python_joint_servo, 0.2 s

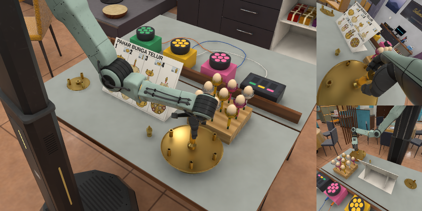R joints 73 29 66 36 -108 -106, 333 -453 178, 1 0 -100, 76 65 0, 46, tips 20 23 149, 30 89 150, 9 89 150, -14 49 79. Torso joints 837. Base. Camera -371 -978 1060, 52 54 -66, 72 -69 0
arm.servo_j([1.268, 0.503, 1.158, 0.627, -1.882, -1.854])
arm.gripper.move(0.046)
arm.move_thumb(0.020, 0.023, 0.149)
arm.move_index(0.030, 0.089, 0.150)
arm.move_middle(0.009, 0.089, 0.150)
arm.move_ring(-0.014, 0.049, 0.079)
torso.move(0.837)
base.move(0.000, 0.000, 0.000)

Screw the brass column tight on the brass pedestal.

arm.servo_j([1.264, 0.512, 1.144, 0.617, -1.893, -1.865])
arm.move_index(0.030, 0.089, 0.149)
arm.move_middle(0.009, 0.090, 0.149)
